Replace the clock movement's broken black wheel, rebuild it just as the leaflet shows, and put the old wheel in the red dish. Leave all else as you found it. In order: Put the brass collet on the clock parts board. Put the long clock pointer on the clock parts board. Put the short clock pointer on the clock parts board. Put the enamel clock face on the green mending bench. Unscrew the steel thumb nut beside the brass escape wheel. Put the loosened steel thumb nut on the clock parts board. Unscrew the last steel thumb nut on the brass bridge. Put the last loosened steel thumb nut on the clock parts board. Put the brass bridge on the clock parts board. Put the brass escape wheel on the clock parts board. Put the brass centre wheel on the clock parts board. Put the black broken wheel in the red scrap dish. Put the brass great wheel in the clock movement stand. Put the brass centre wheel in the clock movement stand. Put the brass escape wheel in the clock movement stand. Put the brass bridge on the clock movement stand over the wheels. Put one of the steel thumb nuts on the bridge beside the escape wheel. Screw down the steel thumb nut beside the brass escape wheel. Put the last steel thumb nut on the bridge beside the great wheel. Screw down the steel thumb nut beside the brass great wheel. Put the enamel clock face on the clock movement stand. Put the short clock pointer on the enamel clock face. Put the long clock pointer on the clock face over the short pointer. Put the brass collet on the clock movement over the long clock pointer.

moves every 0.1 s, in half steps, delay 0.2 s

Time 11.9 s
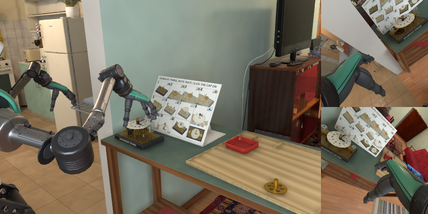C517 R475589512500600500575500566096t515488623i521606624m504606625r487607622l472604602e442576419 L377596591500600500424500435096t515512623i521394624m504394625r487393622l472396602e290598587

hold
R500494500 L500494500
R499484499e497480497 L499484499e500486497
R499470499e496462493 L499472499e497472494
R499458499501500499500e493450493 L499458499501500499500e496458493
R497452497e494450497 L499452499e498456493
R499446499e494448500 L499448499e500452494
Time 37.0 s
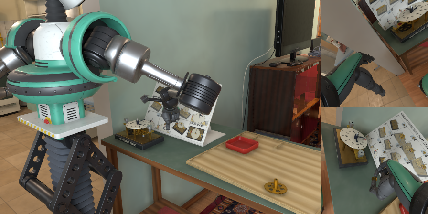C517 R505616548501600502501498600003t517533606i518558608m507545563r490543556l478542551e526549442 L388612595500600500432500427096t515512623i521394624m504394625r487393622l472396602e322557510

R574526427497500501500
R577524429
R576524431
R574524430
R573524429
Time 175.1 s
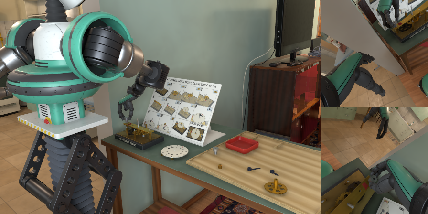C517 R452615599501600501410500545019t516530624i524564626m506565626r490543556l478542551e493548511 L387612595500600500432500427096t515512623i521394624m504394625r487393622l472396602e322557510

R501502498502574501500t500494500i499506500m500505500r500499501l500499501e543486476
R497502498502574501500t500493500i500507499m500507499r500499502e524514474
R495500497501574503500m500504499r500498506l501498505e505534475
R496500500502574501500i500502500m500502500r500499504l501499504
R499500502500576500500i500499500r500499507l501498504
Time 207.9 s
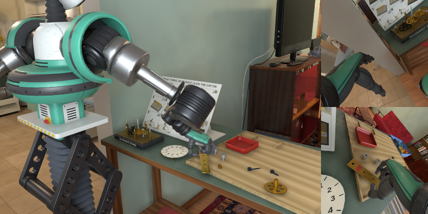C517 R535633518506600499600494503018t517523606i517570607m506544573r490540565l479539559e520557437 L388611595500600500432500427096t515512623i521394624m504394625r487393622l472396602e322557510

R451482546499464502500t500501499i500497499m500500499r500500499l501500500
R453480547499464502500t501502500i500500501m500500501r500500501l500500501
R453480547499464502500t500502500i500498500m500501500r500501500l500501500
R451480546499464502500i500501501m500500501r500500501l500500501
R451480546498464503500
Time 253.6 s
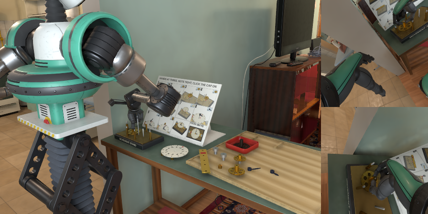C517 R460628591501600502491498600003t518533607i519557608m507545563r490542556l478542551e500566491 L387611595500600500432500427096t515512623i521394624m504394625r487393622l472396602e322557510

R502500501t500505498i500494497
Rt501500500i500499500
Rt500499500i500501500
R502498501t500498500i501502500
Rt499497500i500502500
R500494500t499497500i500503500
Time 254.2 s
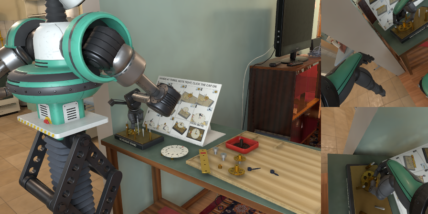C517 R460628591501600502491498600005t519532607i519558609m507545563r490542556l478542551e500566491 L387612595500600500432500427096t515512623i521394624m504394625r487393622l472396602e322557510

R498476499t499493499i499509499m500499504r500500503l500499503e511488504
R498456499t499496499i498508499m500499506r500499503
R498440499t499499499m500500506r500498507l501498506
R501434498m500500506r500499505l500499503
R507438492t500501500m500500505r500500504l500500503
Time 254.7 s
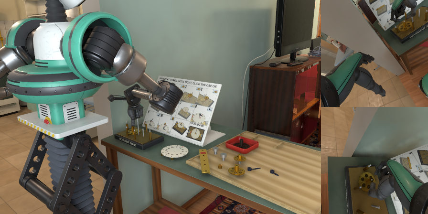C517 R460621591501600502491498600015t518525606i518567608m507544567r490541559l478541553e502563491 L388612595500600500432500427096t515512623i521394624m504394625r487393622l472396602e322557510

R516450484r500500502l500500502
R535470467m500500502r500500502
R555490448r500500502
R570502434498500499500l501500501e552488428
R576504426e553482419
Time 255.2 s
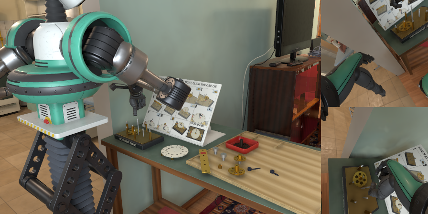C517 R466608586501600502491498600014t517526606i517568608m507544574r490540565l478540558e509560487 L387612595500600500432500427096t515512623i521394624m504394625r487393622l472396602e322557510

R579506425
R577510424498500499500l500499501
R577512424
R576514426
R576514426500500500500
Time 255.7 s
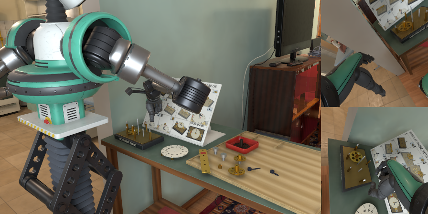C517 R487610566502600502492498600014t517526606i517568608m507544574r490540566l479539559e522556465 L388612595500600500432500427096t515512623i521394624m504394625r487393622l472396602e322557510

R577514424e517460418
R577514424499500497500e512456422
R577512424
R577514424
R576516426
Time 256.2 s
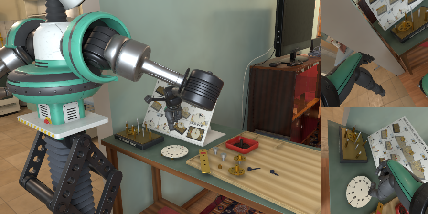C517 R508614545504600502492498600014t517526606i517568608m507544574r490540566l479539560e527547442 L388611595500600500432500427096t515512623i521394624m504394625r487393622l472396602e322557510

R576514426
R576514426499502497500
R577514424
R577514424
R577512424
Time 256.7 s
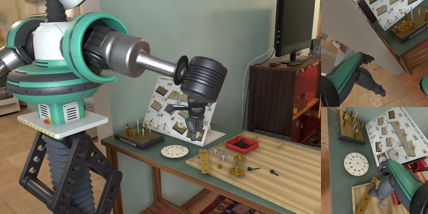C517 R529618525506600502492499600014t517526606i517568608m507544574r490540566l479539560e525536425 L388612595500600500432500427096t515512623i521394624m504394625r487393622l472396602e322557510

R576514426
R576514426501498498500
R576512426
R575512428
R570514434501500498500
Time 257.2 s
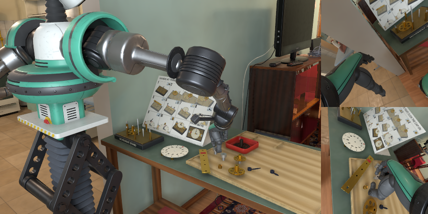C517 R551622504507600502492498600014t517526606i517568608m507544574r490540566l479539560e522529416 L388612595500600500432500427096t515512623i521394624m504394625r487393622l472396602e322557510

R552518449
R532522468
R517518487
R505512496498500499500
R501506498
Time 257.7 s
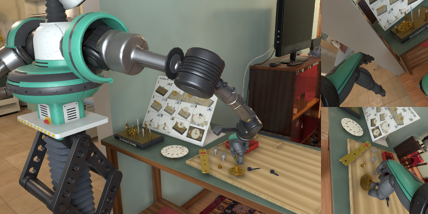C517 R565627490507600502492498600014t517526606i517568608m507544574r490540566l479539560e521530414 L388611595500600500432500427096t515512623i521394624m504394625r487393622l472396602e322557510

hold
hold
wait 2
R498510499
R497522498
R497526498
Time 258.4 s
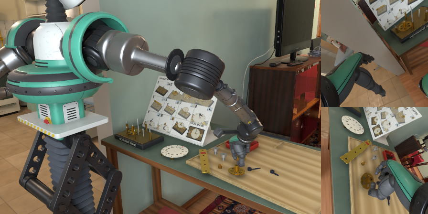C517 R565628490508600502492499600014t517526606i517568608m507544574r490540566l479539560e522531415 L388612595500600500432500427096t515512623i521394624m504394625r487393622l472396602e322557510

R500522500t500503500i500497500
R502512501t500505500i500495500
R500506500i500495500
Ri501495500
Ri501495500
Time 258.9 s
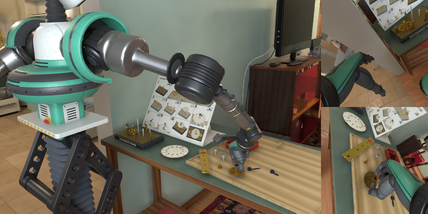C517 R565633490508600502492499600011t517529606i517565608m507544574r490540566l479539560e522534416 L388612595500600500432500427096t515512623i521394624m504394625r487393622l472396602e322557510

Rt500501500i501495500
Rt500502500i500495500
Ri500499500
Rt501503499i501497498l500500499
R500498500t501506496i501493495m500500497r500500497l501500498
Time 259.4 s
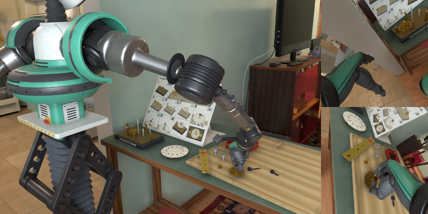C517 R565634490508600502492499600004t517532607i518558609m507544574r490540566l479539560e522534417 L388612595500600500432500427096t515512623i521394624m504394625r487393622l472396602e322557510

R500494500t501509495i502490494l501500497
R500486500m500500497r500500497
R500480500t500509496i502489494m500500497r500500497l501500497
R500478500m500500497r500500497
R500482500m500500497r500500497l500501498
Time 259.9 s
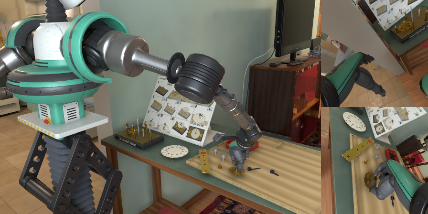C517 R565632490508600502492499600002t518534606i519558608m507544571r490540563l479539557e522533416 L388612595500600500432500427096t515512623i521394624m504394625r487393622l472396602e322557510

R499488502m500500497r500500497l500500498
hold
R500498500m500500497r500501498l500501498
hold
hold
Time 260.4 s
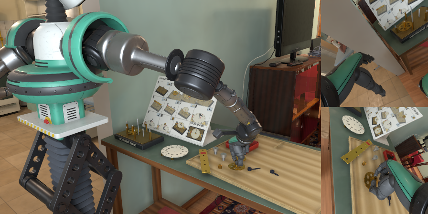C517 R565629490508600502492499600002t518534606i518558608m507544566r491540559l479539553e521531415 L388612595500600500432500427096t515512623i521394624m504394625r487393622l472396602e322557510

Rm500501498r499501499l500501499
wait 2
R485492514r500501499l500501499
R468484532
R449480549
R432478563e506490506
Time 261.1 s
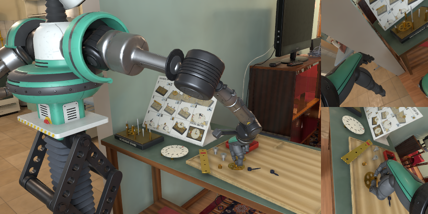C517 R564628491508600502492499600003t518534606i518558608m507545563r490542557l478541551e521531415 L388612595500600500432500427096t515512623i521394624m504394625r487393622l472396602e322557510

R427478571
R426478573
R425480572
R426478573
R425480572
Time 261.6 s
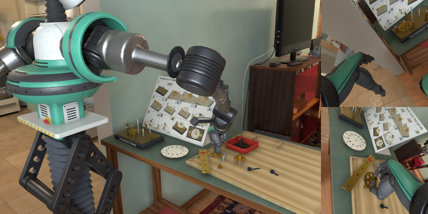C517 R546622508508600502492499600003t518534606i518558608m507545563r490542556l478542551e523529416 L388612595500600500432500427096t515512623i521394624m504394625r487393622l472396602e322557510

R425480572
R425480572
R426480573
R426480573e511532557
R426478573
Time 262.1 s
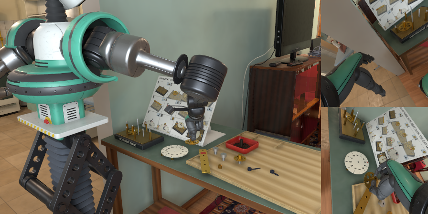C517 R525617528507600502492499600003t518534606i518558608m507545563r490542556l478542551e525536425 L388612595500600500432500427096t515512623i521394624m504394625r487393622l472396602e322557510

R425478572
R425480572
R425480572
R426480573
R425480572
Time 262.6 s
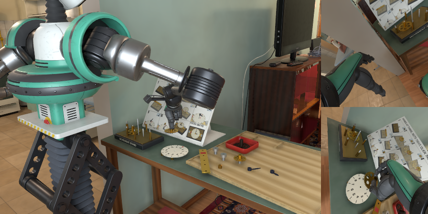C517 R505612547507600502492499600003t518533606i518558608m507545563r490542556l478542551e527546442 L388612595500600500432500427096t515512623i521394624m504394625r487393622l472396602e322557510

R425478572e481524590
R425478572501500498500e478518591
R425480572e469516591
R426480570e463514589
R430480566
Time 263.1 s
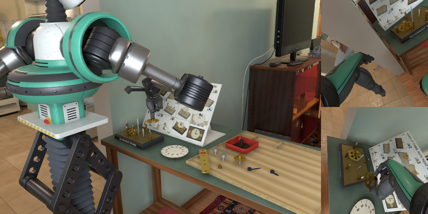C517 R484606567507600502492499600003t518533606i518558608m507545563r490542556l478542551e522554466 L388611595500600500432500427096t515512623i521394624m504394625r487393622l472396602e322557510

R445492552
R464500535
R481504517
R495506504
R500504500
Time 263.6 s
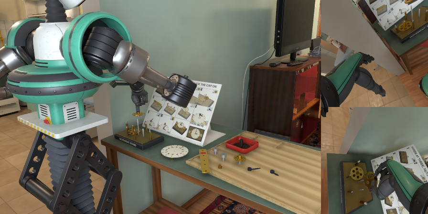C517 R468603583507600502492499600003t518533606i518558608m507545563r490542556l478542551e513557485 L387612595500600500432500427096t515512623i521394624m504394625r487393622l472396602e322557510

hold
hold
R500500500
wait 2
R500508500
R500514500
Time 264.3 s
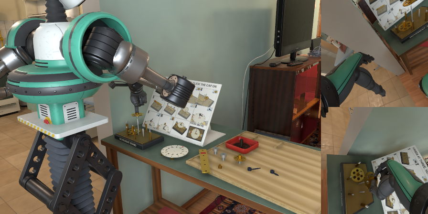C517 R467604583507600502492498600003t518533606i518558608m507545563r490542556l478542551e512557486 L387612595500600500432500427096t515512623i521394624m504394625r487393622l472396602e322557510

R500516500
R500516500500498500500
R500524500
R500534500
R500540500
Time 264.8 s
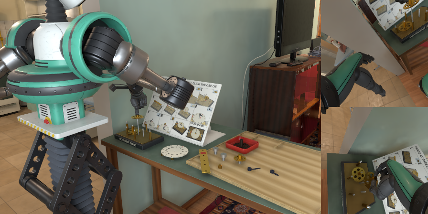C517 R467608584507600502491499600003t518533606i518558608m507545563r490542556l478542551e511559485 L388612595500600500432500427096t515512623i521394624m504394625r487393622l472396602e322557510

R501540498
R502542501e494508499
R502542501
R502542501
R500540500
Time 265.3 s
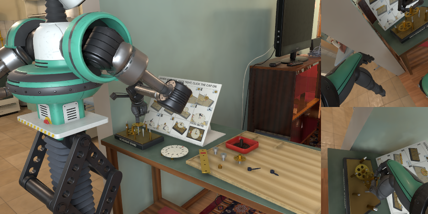C517 R467618583507600502491499600003t518533606i518558608m507545563r490542556l478542551e509562485 L387612595500600500432500427096t515512623i521394624m504394625r487393622l472396602e322557510

R499540497t498510495i502490494r500501500
R499522502
R498510499t498508496i502490494
Rt498509495
Rt498510495i502489494
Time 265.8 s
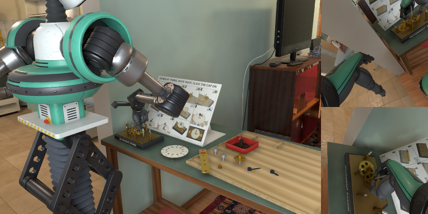C517 R468627584507600502491499600003t518533607i518557608m507545562r490543556l478542551e507564484 L388612595500600500432500427096t515512623i521394624m504394625r487393622l472396602e322557510

hold
Rt499507496i502492495
R500502500499500497500t500503499i501497499
R500500500t500499500i500501500
Rt500498500
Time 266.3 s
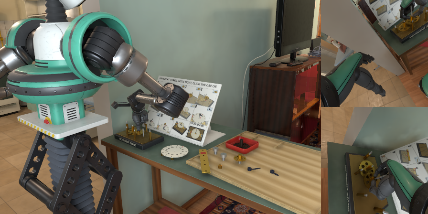C517 R468627584507600502491498600003t518533607i518557608m507545562r490543556l478542551e507565484 L388612595500600500432500427096t515512623i521394624m504394625r487393622l472396602e322557510

Rt500498500i499502500
Rt500497500i500503500
R498494499t499494501i499507500m500500502r500499501l500499501
R498476499t499494500i499508500m500500503r500500503
R497458501t499497499m500499507r500498506l500499504
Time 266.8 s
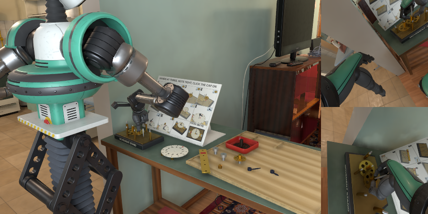C517 R468627584508600502491499600007t518530607i518560608m507545562r490543556l478542551e507564484 L388612595500600500432500427096t515512623i521394624m504394625r487393622l472396602e322557510

R497442501t500500499m500499511r500499503l501497505
R500434500m499499510r500497504l501498506
R507436495t500501500i500500499m499500508r500498504e522474501
R519448488500502500500m500500501l500501503e526476491
R538470473l500500502e531482469
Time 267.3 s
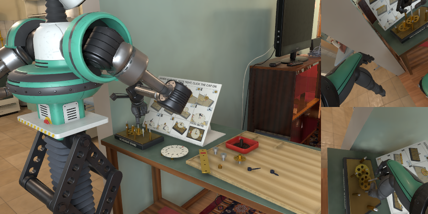C517 R467616583508600502491498600015t517526606i517568608m506544574r490541561l479539556e510561484 L387612595500600500432500427096t515512623i521394624m504394625r487393622l472396602e322557510

R560492458499504502500r500501501
R577504449m500500499r500501501
R585510443499504502500m500500499
R586512441499504502500
R586514441498504503500
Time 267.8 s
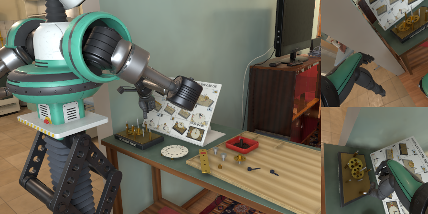C517 R480609575507600502494498600014t517526606i517568607m506543575r490540565l478539560e518557474 L388612595500600500432500427096t515512623i521394624m504394625r487393622l472396602e322557510

R586514441501504503500e526470425
R586514441501504503500
R586514441499506502500
R586514441499506502500
R585514440499504502500
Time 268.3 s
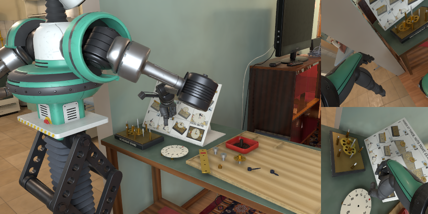C517 R503613559505600502497498600014t517526606i517568607m506543574r490540566l478539560e526550453 L388612595500600500432500427096t515512623i521394624m504394625r487393622l472396602e322557510

R586516438499504502500
R586516441499504502500
R586516441499504502500
R586514441501504503500
R585514440501504503500
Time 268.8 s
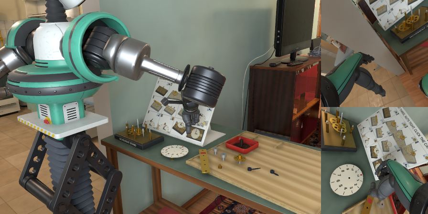C517 R527617543504600502502498600014t517526606i517568607m506543574r490540566l478539560e527543437 L388612595500600500432500427096t515512623i521394624m504394625r487393622l472396602e322557510

R585514440499504502500
R586514441499504502500
R586514441499504502500
R586514441499504502500e497494489
R581514442501504503500e499498497
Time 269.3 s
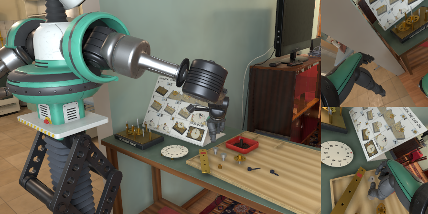C517 R551621526502600502506498600014t517526606i517568607m506543574r490540566l478539560e527538429 L388612595500600500432500427096t515512623i521394624m504394625r487393622l472396602e322557510

R575514448502504501500
R556520463
R533522478500502500500
R516518488
R505512496
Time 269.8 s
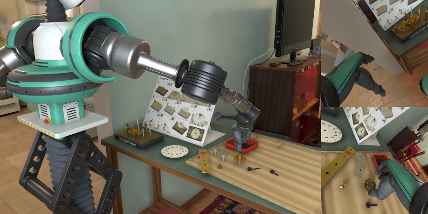C517 R571625512501600502509498600014t517526606i517568607m506543574r490540566l478539560e526539428 L388611595500600500432500427096t515512623i521394624m504394625r487393622l472396602e322557510

hold
hold
R500500500
hold
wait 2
R500510500
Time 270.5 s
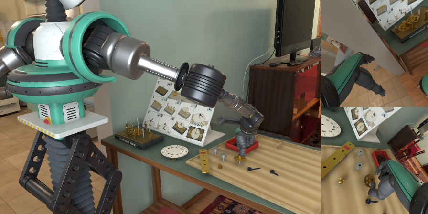C517 R573628511501600502510498599014t517526606i517568607m506543574r490540566l478539560e526541429 L388612595500600500432500427096t515512623i521394624m504394625r487393622l472396602e322557510

R501520498
R501524498
R500522500t500503500i500498500
R498514499t500505500i500495500
R500504500
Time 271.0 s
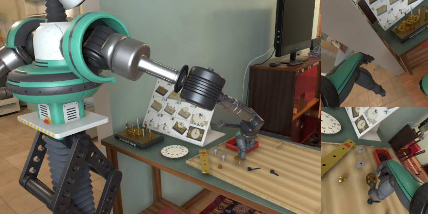C517 R574633511501600502510498599014t517526606i517568607m506543574r490540566l478539560e525543431 L388612595500600500432500427096t515512623i521394624m504394625r487393622l472396602e322557510

R500500500i500495500
Ri500495500
Rt500501500i500495500
Rt500502500i500495500
Rt500503500i500495500
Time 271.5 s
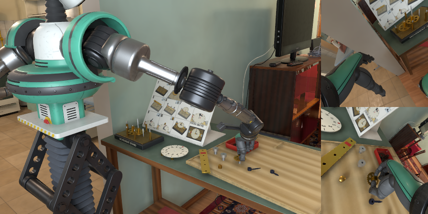C517 R574634510501600502510498599005t517531606i518561608m506543574r490540566l478539560e525544432 L388612595500600500432500427096t515512623i521394624m504394625r487393622l472396602e322557510

Rt500500499i500499499
Rt501504497i501496497m500500498r500500498l500501498
R500494500t501508496i501492495m500500497r500500497l501500497
R500486500t501509496i502491495m500500497l501501497
R500480500t501509496i502490495m500500497r500500497l501501497
